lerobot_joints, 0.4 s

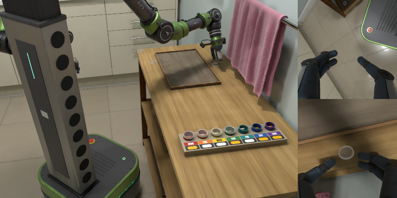R joints 17 32 62 -36 -105 -58, 610 -457 780, 16 -10 -98, 78 63 6, 47, tips 0 -35 132, 12 30 131, -12 30 131. L joints 8 -43 123 0 -99 0, 189 236 687, 34 5 -94, -93 -14 -34, 49, tips 0 34 146, 12 -33 147, -12 -33 147. Torso joints 577. Base. Camera -733 -982 1482, 67 49 -55, 58 -81 -3
{"right_j1.pos": 17.2, "right_j2.pos": 31.9, "right_j3.pos": 61.6, "right_j4.pos": -36.2, "right_j5.pos": -105.5, "right_j6.pos": -58.5, "right_grip.pos": 38, "right_thumb_x.pos": 0.0, "right_thumb_y.pos": -34.5, "right_thumb_z.pos": 131.8, "right_index_x.pos": 11.5, "right_index_y.pos": 29.9, "right_index_z.pos": 130.5, "right_middle_x.pos": -11.5, "right_middle_y.pos": 29.9, "right_middle_z.pos": 130.6, "left_j1.pos": 8.2, "left_j2.pos": -43.5, "left_j3.pos": 123.0, "left_j4.pos": 0.0, "left_j5.pos": -99.5, "left_j6.pos": 0.2, "left_grip.pos": 39, "left_thumb_x.pos": 0.0, "left_thumb_y.pos": 33.8, "left_thumb_z.pos": 145.7, "left_index_x.pos": 11.5, "left_index_y.pos": -32.5, "left_index_z.pos": 146.8, "left_middle_x.pos": -11.5, "left_middle_y.pos": -32.5, "left_middle_z.pos": 146.8, "t1.pos": 577.0, "forward.pos": 0.0, "left.pos": 0.0, "turn_left.pos": 0.0}

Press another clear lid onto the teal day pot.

{"right_j1.pos": 18.4, "right_j2.pos": 38.6, "right_j3.pos": 51.5, "right_j4.pos": -33.6, "right_j5.pos": -109.8, "right_j6.pos": -63.0, "right_grip.pos": 37, "right_thumb_x.pos": 0.0, "right_thumb_y.pos": -33.7, "right_thumb_z.pos": 130.8, "right_index_x.pos": 11.5, "right_index_y.pos": 29.7, "right_index_z.pos": 130.5, "right_middle_x.pos": -11.5, "right_middle_y.pos": 29.7, "right_middle_z.pos": 130.6, "left_j1.pos": 8.3, "left_j2.pos": -43.5, "left_j3.pos": 122.9, "left_j4.pos": 0.0, "left_j5.pos": -99.4, "left_j6.pos": 0.1, "left_grip.pos": 39, "left_thumb_x.pos": 0.0, "left_thumb_y.pos": 34.0, "left_thumb_z.pos": 145.7, "left_index_x.pos": 11.5, "left_index_y.pos": -32.5, "left_index_z.pos": 147.0, "left_middle_x.pos": -11.5, "left_middle_y.pos": -32.5, "left_middle_z.pos": 147.0, "t1.pos": 577.1, "forward.pos": 0.1, "left.pos": 0.1, "turn_left.pos": 0.0}
